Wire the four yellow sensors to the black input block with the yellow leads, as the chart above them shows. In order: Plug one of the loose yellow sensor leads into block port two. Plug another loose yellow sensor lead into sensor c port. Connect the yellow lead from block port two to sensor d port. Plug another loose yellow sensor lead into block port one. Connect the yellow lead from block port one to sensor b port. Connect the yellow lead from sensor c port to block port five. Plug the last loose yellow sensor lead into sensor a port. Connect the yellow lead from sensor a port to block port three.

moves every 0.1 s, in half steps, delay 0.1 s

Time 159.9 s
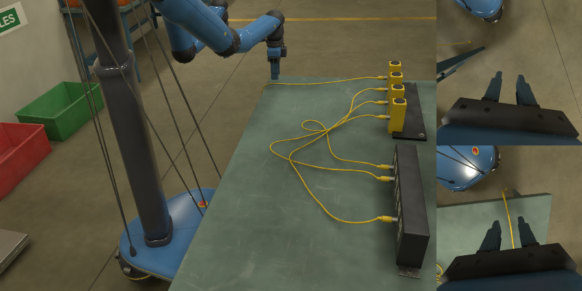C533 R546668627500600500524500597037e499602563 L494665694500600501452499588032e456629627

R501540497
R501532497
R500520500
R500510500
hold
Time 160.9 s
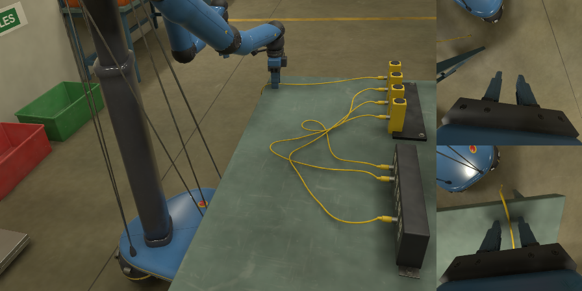C533 R547677627500600500524500597037e500601564 L494665694500600501452499588032e456629627

hold
hold
hold
hold
hold
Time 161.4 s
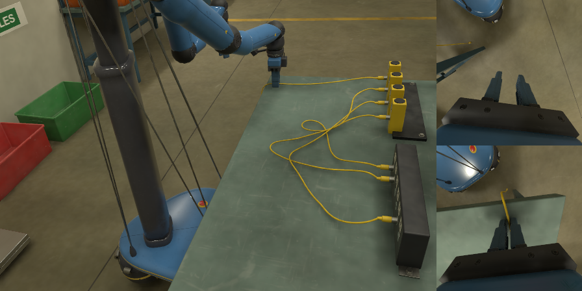C533 R547677627500600500524500597011e500601564 L494665694500600501452499588032e456629627

hold
hold
R495498489
R491498476500498500500
R488500455500496500500
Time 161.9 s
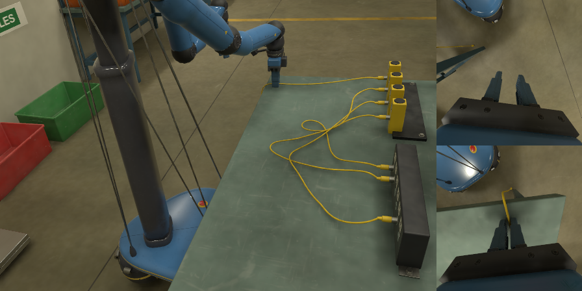C533 R546677626500600500524500597011e499602563 L494665694500600501452499588032e456629627

R482500433500494500500
R476502421500492500500
R473502418500492500500
R471502419500490500500
R475502421500488500500
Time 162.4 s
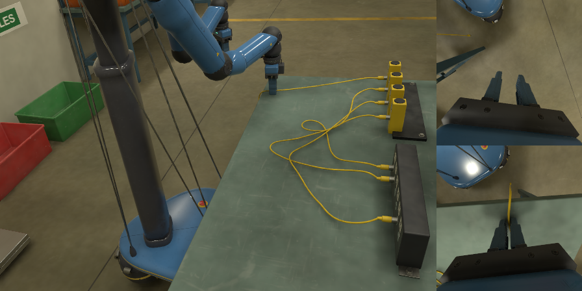C533 R540677606501600501518499598011e487620542 L494665694500600501452499588032e456629627

R475500421498488501500
R474500420498490501500
R474502420498488501500
R473502418498486501500
R474500420498488501500
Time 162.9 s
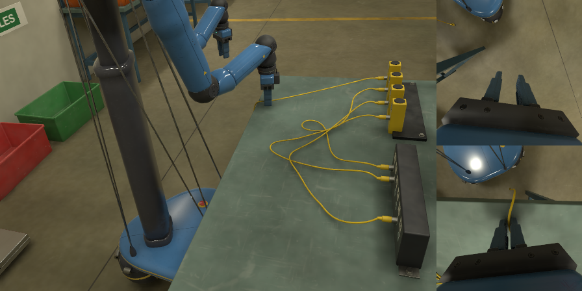C533 R534677586501600501508499600011e478626529 L494665694500600501452499588032e456629627

R475500423500488500500
R477500422500486500500
R476502421498486501500
R475502423498486501500
R475500423498486501500
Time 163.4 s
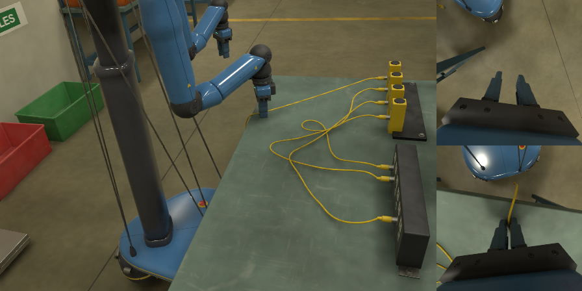C533 R526677562500600501493499600011e462630512 L494665694500600501452499588032e456629627

R476500421498484501500
R478500420498484501500
R476500421500486500500
R474500420499486498500
R475500419497484499500
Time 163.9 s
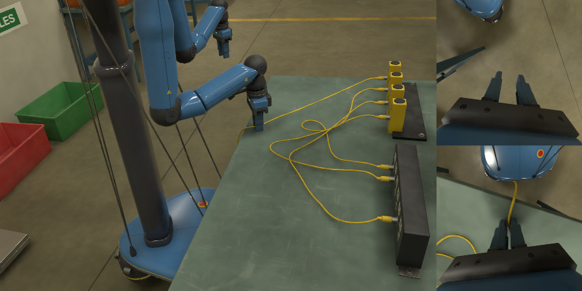C533 R520677542500600501480499598012e450629505 L494665694500600501452499588032e456629627

R478500420498484501500
R481500421498486501500
R486500418497486499500
R495498418497486499500
R504498419498486501500
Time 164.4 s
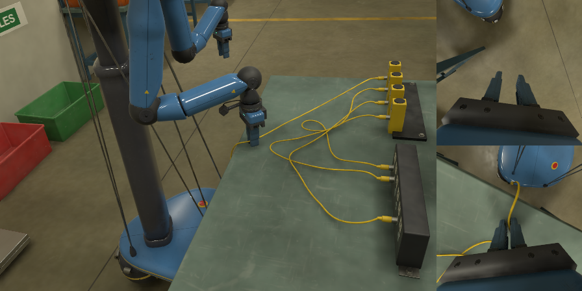C533 R515677520500600501466499594012e436627507 L494665694500600501452499588032e456629627

R511500420498486501500
R519502423498486501500
R522502424497486499500
R518502421497486499500
R515500418498486501500
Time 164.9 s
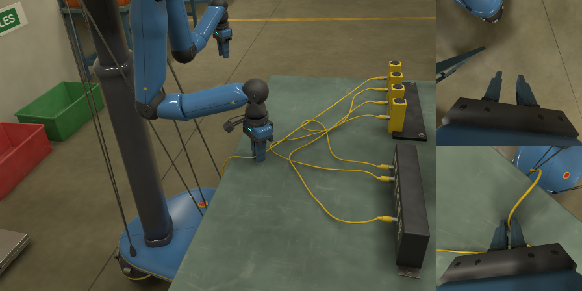C533 R518677498500600501453499588012e441628515 L494665694500600501452499588032e456629627

R510498416498486501500
R502496415498488501500
R495496414498488501500
R497498413497488499500
R502498415497490499500
